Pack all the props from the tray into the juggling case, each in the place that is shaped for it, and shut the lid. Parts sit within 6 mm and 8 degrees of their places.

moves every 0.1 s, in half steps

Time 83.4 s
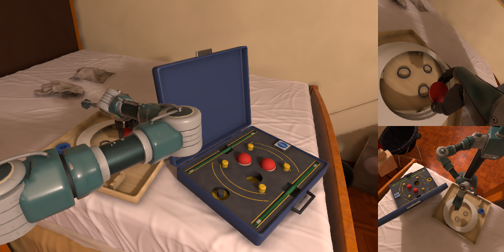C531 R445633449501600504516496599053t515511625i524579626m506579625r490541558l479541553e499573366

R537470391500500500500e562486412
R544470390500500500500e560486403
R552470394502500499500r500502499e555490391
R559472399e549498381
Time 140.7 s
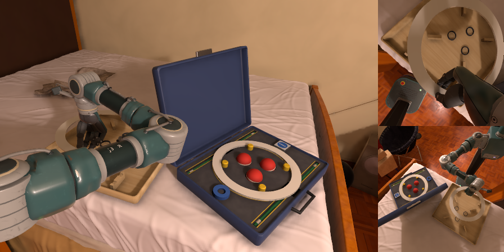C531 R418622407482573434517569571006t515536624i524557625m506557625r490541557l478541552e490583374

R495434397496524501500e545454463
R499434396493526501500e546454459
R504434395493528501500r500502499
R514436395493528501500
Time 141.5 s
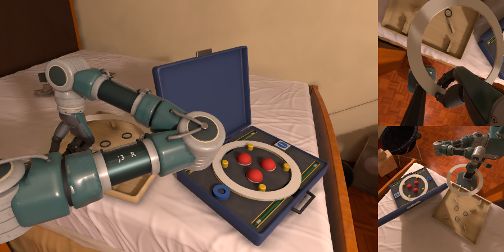C531 R425597366455568441541574553006t515536624i524557625m506557625r490543556l478542551e509569349

R587456430493536501500
R601470449494534499500
R611482467497530500500
R618494488499524498500t503511497i498491497
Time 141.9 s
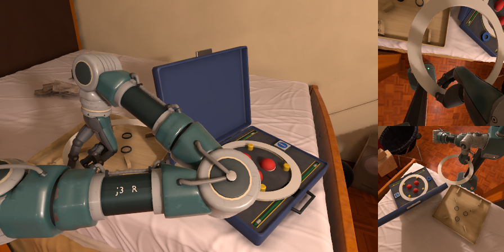C531 R444591355442565452552576540005t515536624i524557625m506557625r490543556l478542551e517568317

R620504504499520498500
R618514519500516497500
R617522527500514497500
R613526536502510496500
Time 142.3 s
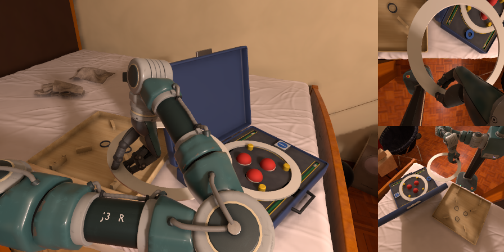C531 R468593358436565459556576532005t515536624i524557625m506556625r490543556l478542551e516568297

R610530541502508496500
R605532548
R602536550503504497500
R600538554
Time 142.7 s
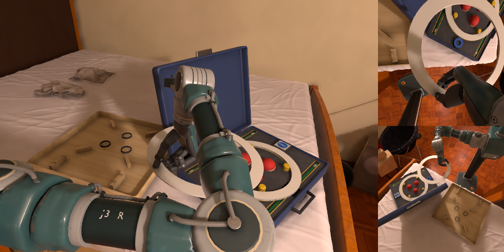C531 R490600367435565462558576531005t515536624i524557625m506556625r490543556l478542551e516567297

R600540557
R595544564503498497500
R589548566
R589546566505496496500
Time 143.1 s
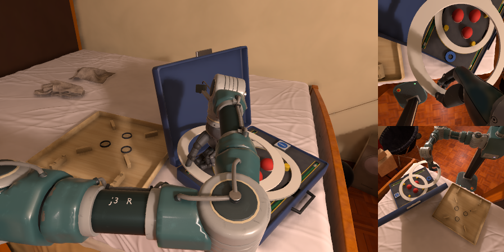C531 R510608379435566462558576531005t515536624i524557625m506556625r490543556l478542551e517569307

R591544565505496496500
R589544566502494496500e498516585
R585548567502492496500e493514597
R575548568503492497500
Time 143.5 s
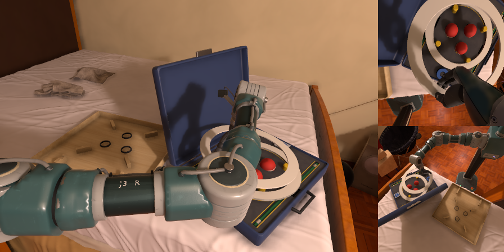C531 R528618393436566460557575534005t515536624i524557625m506556625r490543556l478542551e517572325

R568548563503492497500
R551544549502494496500
R534540534502494496500
R516532516t503510497i498491497
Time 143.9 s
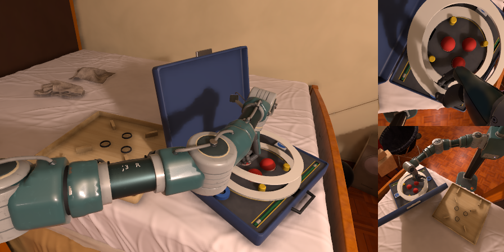C531 R539627403438566458555575537005t515537624i524557625m506556625r490543556l478542551e512575343

R504526505
R499514498
hold
hold
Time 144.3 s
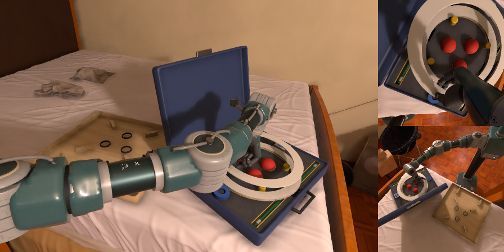C531 R540630404439567458555574538005t515536624i524556625m506556625r490543556l478542551e511576345

hold
R502502496498500501500
R505508493497500505500
R502518493
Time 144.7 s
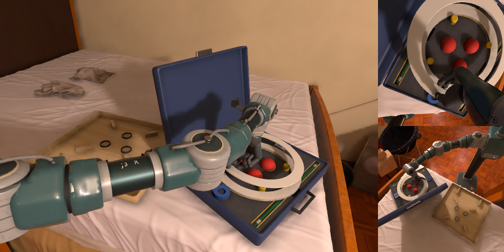C531 R541631404438565457554576537005t515536624i524556625m506556625r490543556l478542551e510577347

R498528494
R498532494
R497534497
R496528498
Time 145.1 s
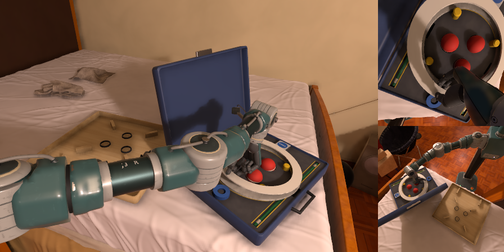C531 R541638403437564456553577537005t515536624i524556625m506556625r490543556l478542551e509579349

R495522497
R497510497
Rt501510497i498491496
hold
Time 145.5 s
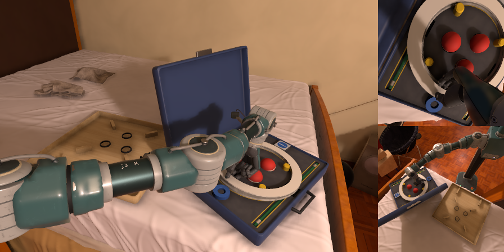C531 R541641403437564456553576537004t515536624i523556625m506556625r490543556l478542551e509581349

hold
hold
hold
R496496495
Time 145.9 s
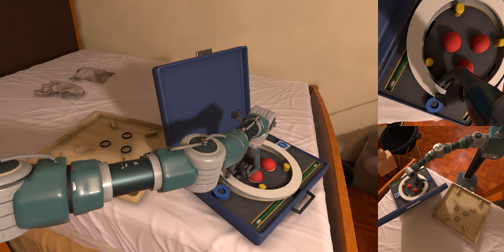C531 R541641403437565456553576537004t515536624i523555624m506556625r490543556l478542551e509581349

hold
hold
R495498497
hold
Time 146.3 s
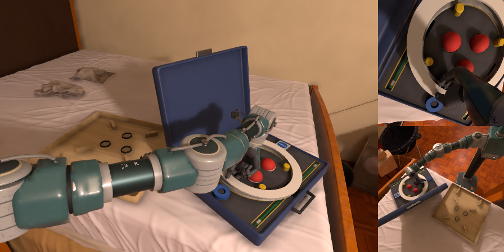C531 R541641403437565456553576537004t515536624i523555624m506556625r490543556l478542551e509581348

hold
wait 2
Re490518516
Re490526513
hold
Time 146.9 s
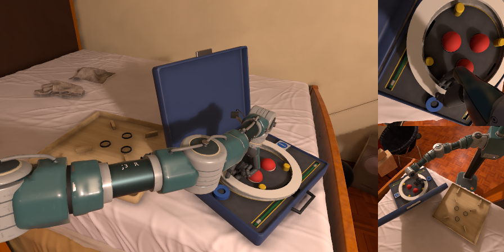C531 R541640403437565456553576537004t515536624i523555624m506556625r490543556l478542551e509582348

Re487534516
Re490530513
Re489532515
hold
